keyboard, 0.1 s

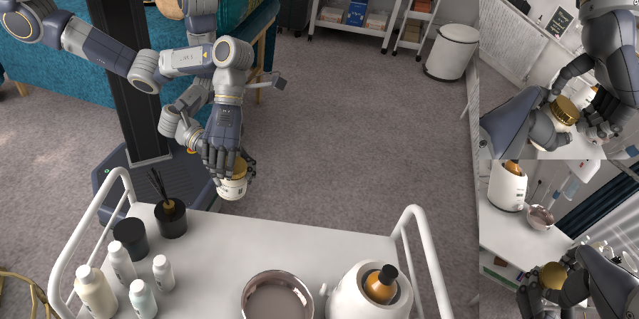R -13 552 561, 0 100 1, -16 1 -99, 50, tips 24 14 124, 17 81 125, 2 76 125, -12 72 122, -27 74 109. L -7 588 550, 24 25 -94, -97 5 -23, 55, tips 16 -12 124, 21 -81 125, 4 -83 125, -12 -84 121, -28 -82 109. Camera 1287, 1 69 72, 100 -1 0

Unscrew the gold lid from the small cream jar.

R> d1 w1 q3 x14 L> x55 little 1 1 0
